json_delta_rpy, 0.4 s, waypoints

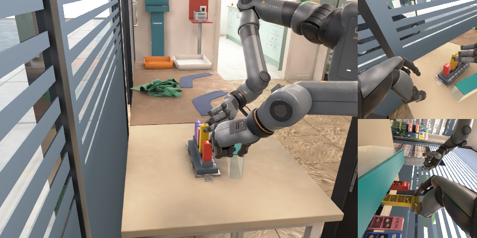R 426 -348 141, 78 -42 -47, 58 76 29, 6, tips 17 31 123, 25 62 125, 6 45 63, -14 43 56. L 530 -158 172, -32 -29 -90, -68 73 1, 28, tips 17 -16 123, 26 -77 125, 6 -44 75, -13 -40 66. Base. Camera 1042 281 552, -57 -72 -40, -78 62 1

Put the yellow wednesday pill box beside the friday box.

{"right": {"position": {"x": -0.5, "y": 0.2, "z": -6.4}, "grip": 0.00, "thumb": {"thumb_x": 4.5, "thumb_y": 15.2, "thumb_z": -5.0}, "index": {"index_x": -0.9, "index_y": -15.2, "index_z": -5.6}, "middle": {"middle_x": 0.0, "middle_y": 0.1, "middle_z": 0.0}, "ring": {"ring_x": 0.2, "ring_y": 0.1, "ring_z": 0.0}}, "left": {"position": {"x": 0.0, "y": -0.1, "z": 0.1}, "thumb": {"thumb_x": 0.1, "thumb_y": 0.2, "thumb_z": 0.0}, "index": {"index_x": 0.5, "index_y": 0.0, "index_z": 0.0}, "middle": {"middle_x": 0.0, "middle_y": 0.0, "middle_z": 0.1}, "ring": {"ring_x": -0.2, "ring_y": 0.0, "ring_z": -0.8}}}
